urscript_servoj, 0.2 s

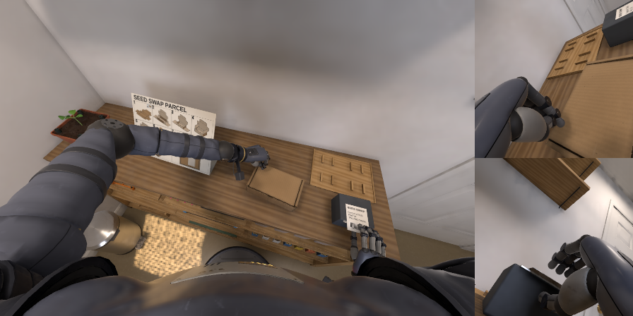R joints -29 44 -44 70 -110 -104 163, 243 -438 895, 94 -27 -19, 18 -6 98, 36, tips 15 21 125, 21 73 125, 4 72 125, -12 73 122, -28 75 109. L joints 73 15 -116 82 59 -4 20, 496 -109 928, 7 -30 -95, -30 90 -31, 0, tips 13 -57 118, 21 -43 122, 4 -53 126, -13 -51 121, -28 -53 109. Torso joints 849. Base. Head 0 56. Camera 121 0 1548, 56 0 -83, 0 -100 0
servoj([-0.5003, 0.7749, -0.7641, 1.2219, -1.9170, -1.8220, 2.8440]) # right
rq_move(158) # right
set_thumb([0.015, 0.021, 0.125]) # right
set_index([0.021, 0.073, 0.125]) # right
set_middle([0.004, 0.072, 0.125]) # right
set_ring([-0.012, 0.073, 0.122]) # right
set_little([-0.028, 0.075, 0.109]) # right
servoj([1.2778, 0.2684, -2.0259, 1.4321, 1.0286, -0.0655, 0.3460]) # left
rq_move(255) # left
set_thumb([0.013, -0.057, 0.118]) # left
set_index([0.021, -0.043, 0.122]) # left
set_middle([0.004, -0.053, 0.126]) # left
set_ring([-0.013, -0.051, 0.121]) # left
set_little([-0.028, -0.053, 0.109]) # left
set_torso([0.849])
set_base([0.000, 0.000, 0.0000])
set_head([0.0008, 0.9760])

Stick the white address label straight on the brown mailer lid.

servoj([-0.4984, 0.7756, -0.7634, 1.2196, -1.9156, -1.8205, 2.8468]) # right
rq_move(187) # right
set_thumb([0.015, 0.027, 0.125]) # right
set_index([0.021, 0.068, 0.125]) # right
set_middle([0.004, 0.067, 0.125]) # right
set_ring([-0.012, 0.068, 0.122]) # right
set_little([-0.028, 0.071, 0.109]) # right
set_thumb([0.020, -0.079, 0.103]) # left
set_index([0.019, -0.030, 0.114]) # left
set_middle([0.005, -0.039, 0.119]) # left
set_base([0.000, 0.000, 0.0001])
